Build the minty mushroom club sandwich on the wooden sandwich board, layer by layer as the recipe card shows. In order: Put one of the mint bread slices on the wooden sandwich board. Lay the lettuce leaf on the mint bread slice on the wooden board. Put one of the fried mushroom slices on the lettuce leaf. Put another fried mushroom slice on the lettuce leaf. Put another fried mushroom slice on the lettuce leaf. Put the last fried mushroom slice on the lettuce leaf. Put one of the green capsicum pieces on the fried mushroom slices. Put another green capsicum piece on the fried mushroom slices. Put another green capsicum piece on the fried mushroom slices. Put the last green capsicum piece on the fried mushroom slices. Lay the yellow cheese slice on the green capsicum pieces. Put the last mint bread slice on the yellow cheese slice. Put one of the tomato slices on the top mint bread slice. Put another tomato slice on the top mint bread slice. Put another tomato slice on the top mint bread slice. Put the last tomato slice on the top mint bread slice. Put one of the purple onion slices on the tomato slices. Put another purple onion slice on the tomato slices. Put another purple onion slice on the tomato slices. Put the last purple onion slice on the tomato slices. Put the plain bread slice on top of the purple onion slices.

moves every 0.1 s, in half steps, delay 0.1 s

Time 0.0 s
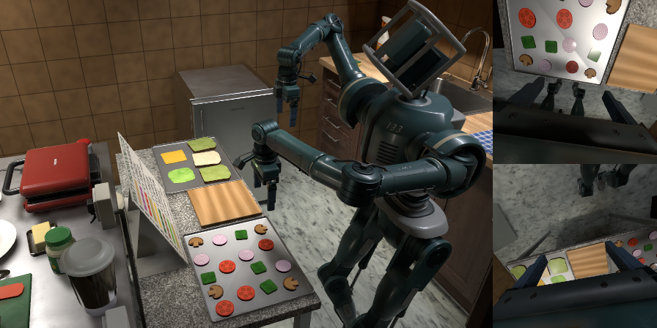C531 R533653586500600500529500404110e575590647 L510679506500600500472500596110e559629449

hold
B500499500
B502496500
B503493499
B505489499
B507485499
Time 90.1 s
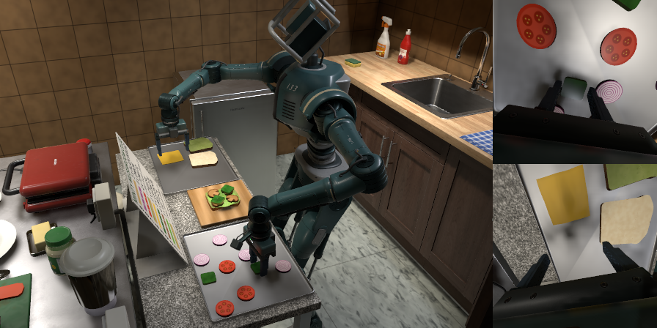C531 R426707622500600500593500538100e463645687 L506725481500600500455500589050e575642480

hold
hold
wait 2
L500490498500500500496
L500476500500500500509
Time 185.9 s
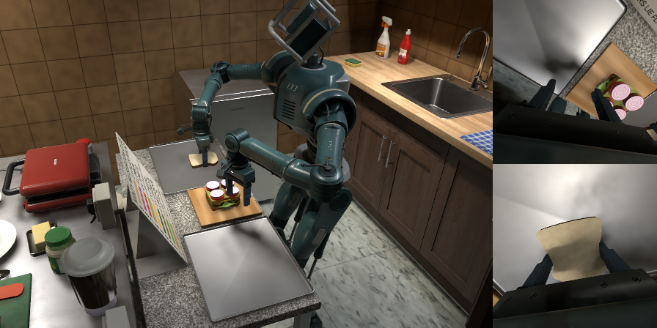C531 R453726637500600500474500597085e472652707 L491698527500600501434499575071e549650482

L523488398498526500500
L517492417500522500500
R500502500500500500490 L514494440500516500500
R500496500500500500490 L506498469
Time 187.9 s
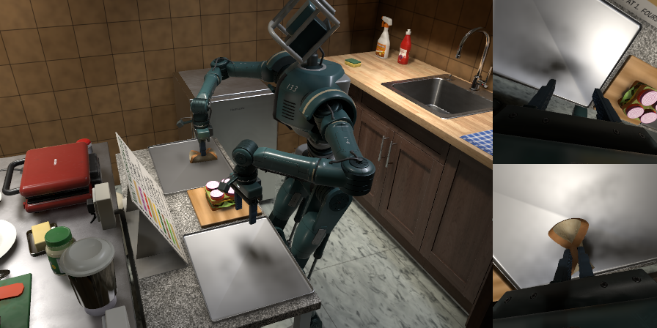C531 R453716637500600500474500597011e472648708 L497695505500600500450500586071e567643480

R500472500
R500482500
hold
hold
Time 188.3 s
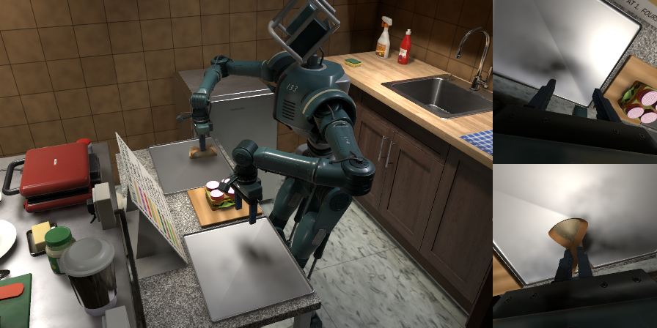C531 R453712637500600500474500597011e472646709 L497695505500600500450500586071e567643480

hold
R507490475
R513476448
R522462422500498500500
R526456410
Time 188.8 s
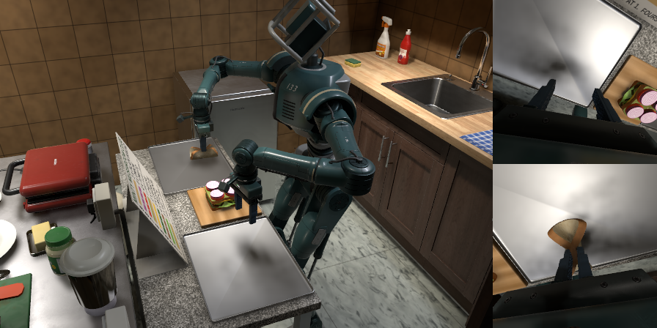C531 R454709632500600500474500597011e470645705 L497695506500600500450500586071e567643480

R530454403500496500500e464476414
R529454401 Le498496500
R531458399500496500500
R531462397
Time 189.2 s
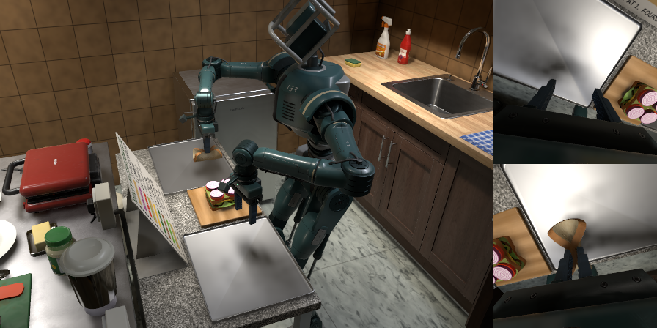C531 R460700612500600500472500596011e463641687 L497695505500600500450500586071e567644480

R533472399500498500500
R532474395500496500500
R534484393
R534494395498498500500
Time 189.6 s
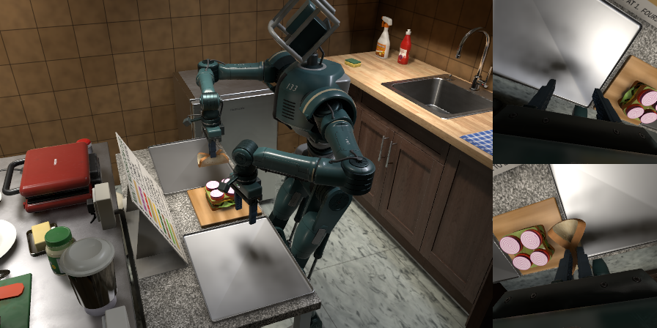C531 R467693590500600500470500595011e461638665 L497695505500600500450500586071e567643480

R531500397498498500500
R528502404498496500500
R520506425
R513510448
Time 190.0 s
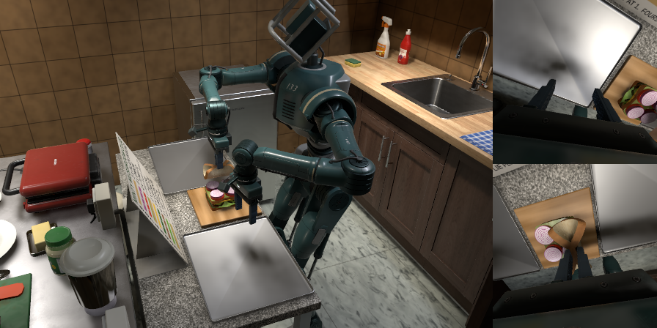C531 R474693569500600500468500595011e465637643 L497695505500600500450500586071e567643480

R505512475
R501512492
R500510498
hold
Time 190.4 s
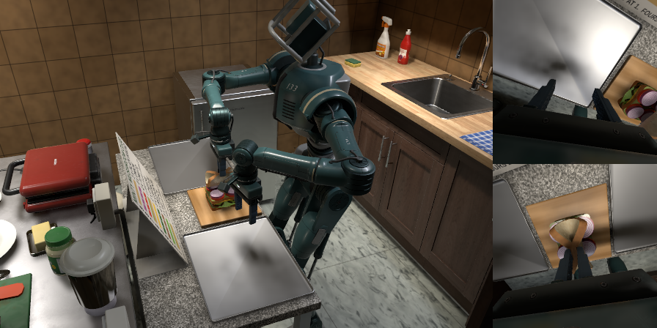C531 R476695562500600500467500595011e468639637 L497695505500600500450500586071e567643480

hold
hold
R502514500
R502526498500500500514
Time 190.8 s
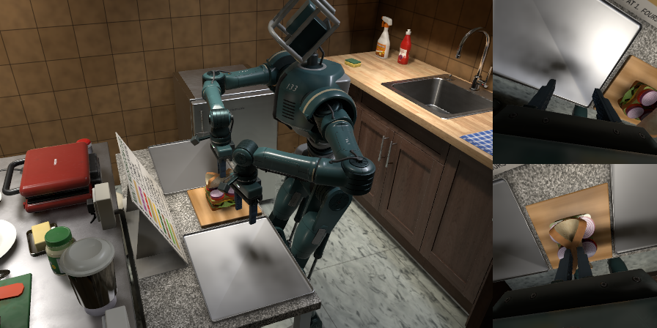C531 R476696562500600500467500595011e468639636 L497695505500600500450500586071e567643480

R502526498
R500516498500500500528
R500512500
R500510500500500500525
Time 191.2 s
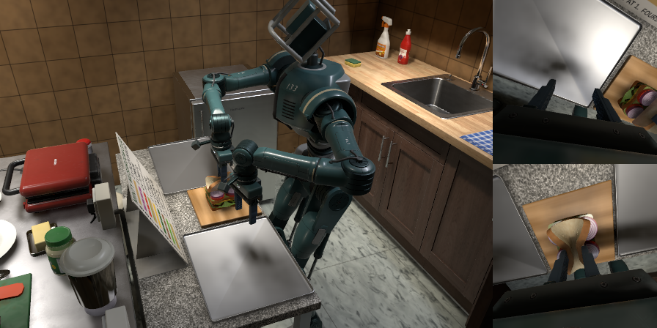C531 R477700561500600500467500595030e468641636 L497695505500600500450500586071e567643480

R500508500
R500506500500500500521
R500506500
R500504500500500500519
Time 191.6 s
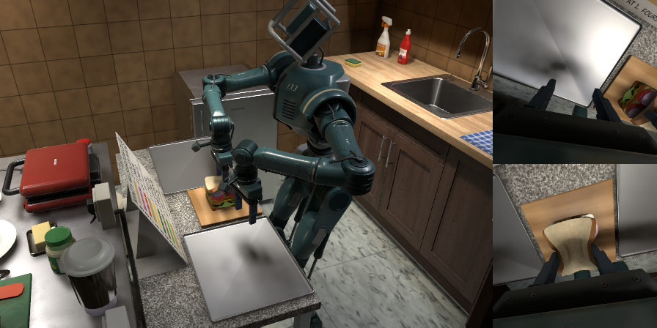C531 R477702561500600500467500595064e468642636 L497695505500600500450500586071e567643480

R500504500
R500506502500500500519
R500506502
R500504500500500500518
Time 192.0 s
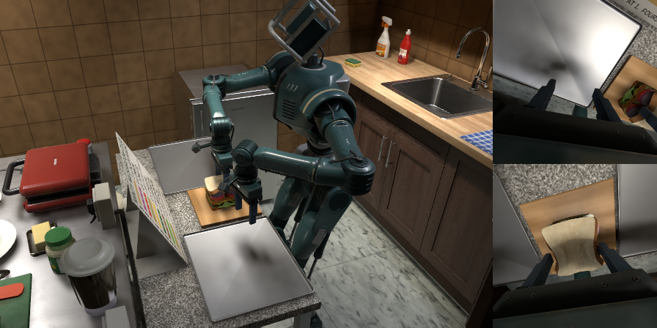C531 R477703561500600500467500595092e468643636 L497695505500600500450500586071e567643480

R500502500
hold
hold
hold
hold
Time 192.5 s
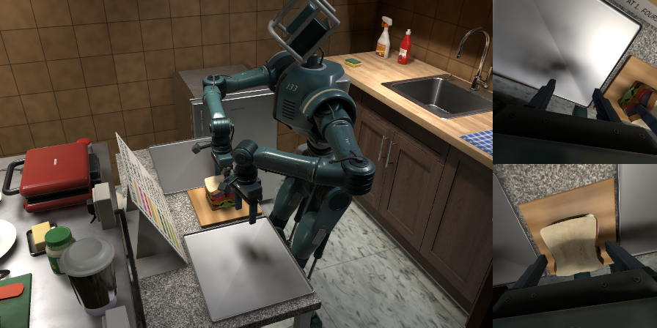C531 R477703562500600500467500594110e468643636 L497695505500600500450500586071e567643480

R500490500
R498476502
R496462513
R492456529
R486458562
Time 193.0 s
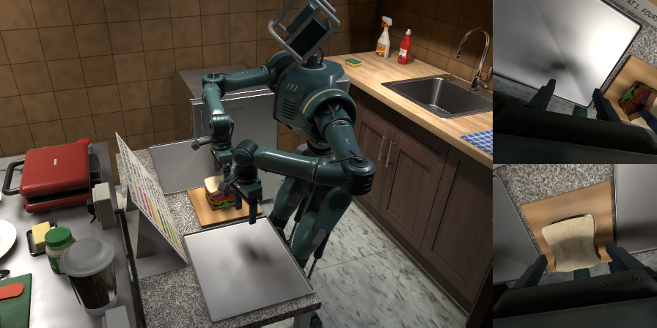C531 R476699562500600500467500595110e467641637 L497695505500600500450500586071e567643480

R480466593
R476474608
R474478610
R476480606
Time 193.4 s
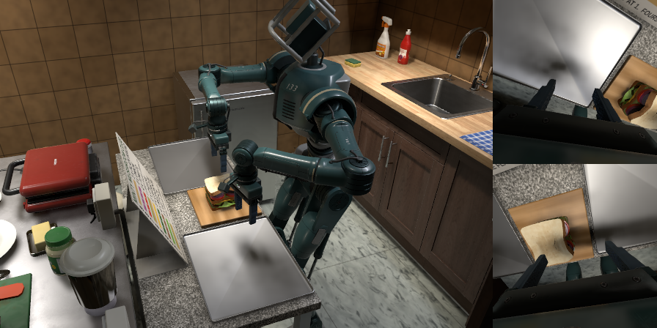C531 R472692579500600499467501595110e462637654 L497695506500600500450500586071e567643480

R478482606
R478484608
R479486604
R481488583
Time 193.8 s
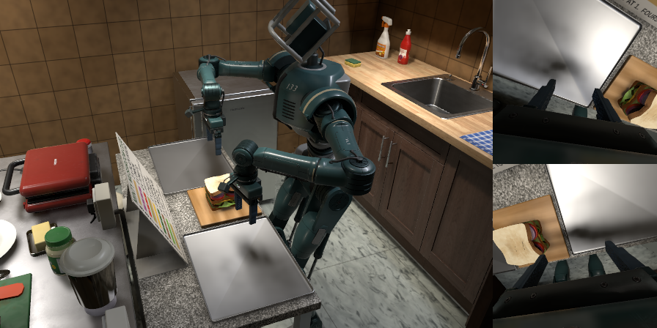C531 R467688602500600499467501595110e461635677 L497695505500600500450499586071e567643480

R484492559
R490496532
hold
hold
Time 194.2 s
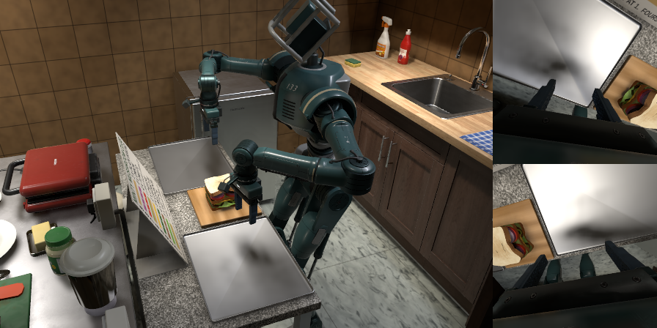C531 R464686615500600499467501594110e464635690 L497695505500600500450500586071e567643480

hold
hold
hold
hold
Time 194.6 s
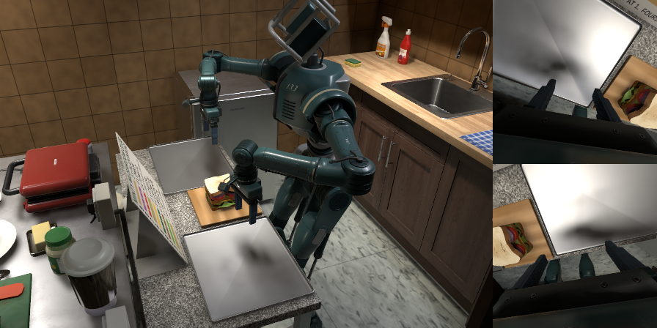C531 R464686615500600500467500594110e464635690 L497695505500600500450500586071e567643480

hold
hold
hold
hold
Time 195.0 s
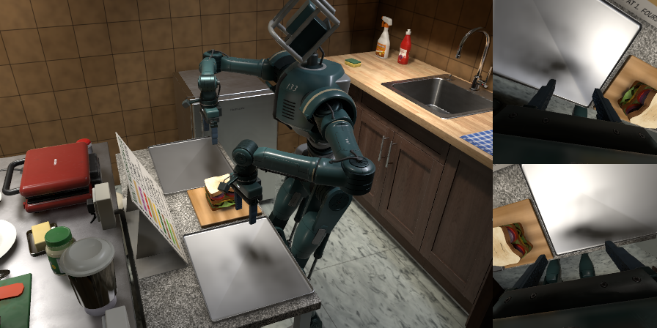C531 R464686615500600500467500595110e464635690 L497695505500600500450500586071e567643480

hold
hold
hold
hold
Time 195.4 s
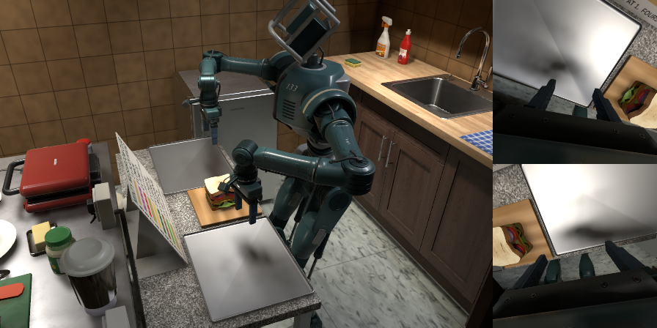C531 R464686615500600500467500595110e464635690 L497695505500600500450500586071e567643480

done
